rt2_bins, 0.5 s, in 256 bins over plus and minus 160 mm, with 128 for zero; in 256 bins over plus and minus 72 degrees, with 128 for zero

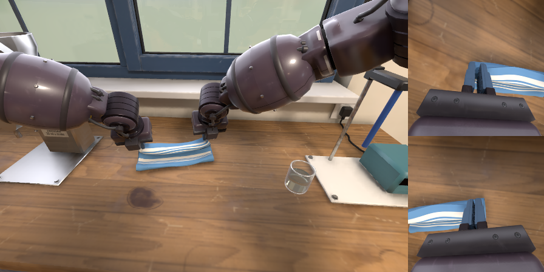R 755 36 953, 49 14 -86, 27 -96 0, 2. L 696 237 950, 50 14 -85, 27 -96 0, 9. Head 4 34. Camera 259 7 1283, 82 6 -56, 7 -100 0

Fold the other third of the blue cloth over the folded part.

0 133 130 136 131 116 128 244 135 129 138 132 116 128 234 128 128
